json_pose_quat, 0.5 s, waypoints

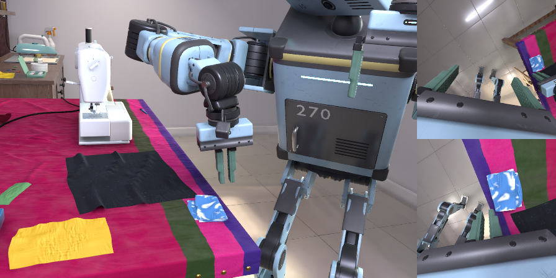R 454 -159 70, -9 11 -99, 59 -79 -14, 11. L 506 125 296, 0 0 -100, 0 -100 0, 110. Camera 1134 108 375, -87 -40 -29, -44 89 7
{"right": {"position": [0.454, -0.159, 0.070], "rotation": [0.067, -0.947, -0.314, 0.025], "gripper": 0.011}, "left": {"position": [0.506, 0.125, 0.296], "rotation": [0.000, 1.000, 0.000, 0.000], "gripper": 0.110}}

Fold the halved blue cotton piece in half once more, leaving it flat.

{"right": {"position": [0.466, -0.184, 0.030], "rotation": [0.195, -0.927, -0.313, 0.064], "gripper": 0.009}, "left": {"position": [0.506, 0.126, 0.296]}}
